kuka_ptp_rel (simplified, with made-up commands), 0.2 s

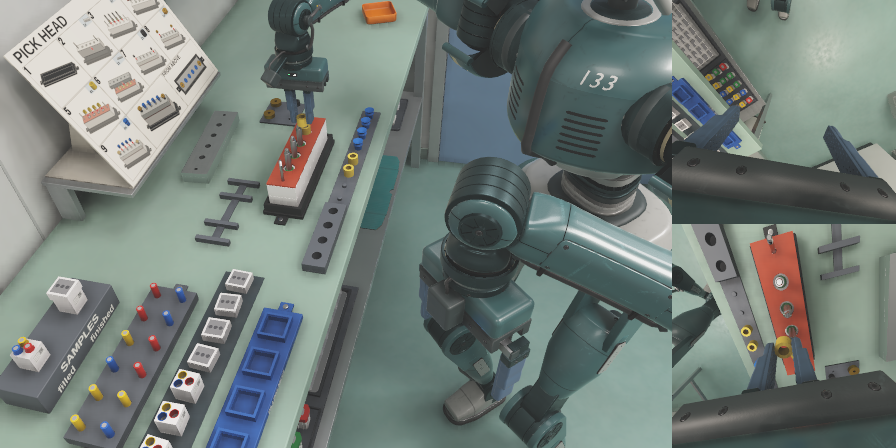R joints 100 93 -97 120 -89 92 -18, 328 -420 136, 0 1 -100, 71 -71 -1, 21. L joints 99 46 -77 96 -81 109 -128, 466 229 265, 0 0 -100, 0 100 0, 110. Torso joints 429. Base. Camera 745 491 822, -33 -63 -70, -86 51 -6

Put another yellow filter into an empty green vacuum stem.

R: PTP_REL {A1 -0.30, A2 -0.03, A3 0.24, A4 -1.94, A5 -0.10, A6 -0.03, A7 -1.91}
R: GRIP(10.9)
